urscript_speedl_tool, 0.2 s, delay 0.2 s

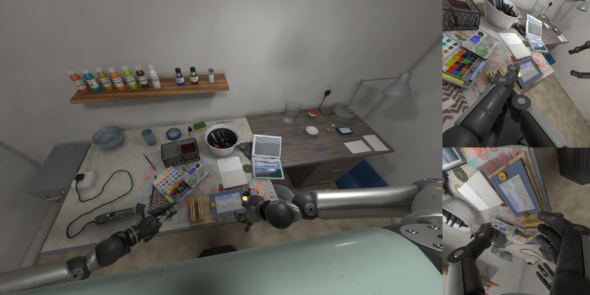R 96 671 218, -31 87 39, -26 32 -91, 70, tips 0 -45 145, 23 42 146, 0 43 147, -23 42 146. L -204 672 196, 60 47 65, 80 -42 -42, 0, tips 0 -23 142, 23 -3 154, 0 -34 158, -23 -10 156. Base. Head -9 52. Camera 888, 0 78 62, 100 0 0

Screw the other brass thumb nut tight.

halt
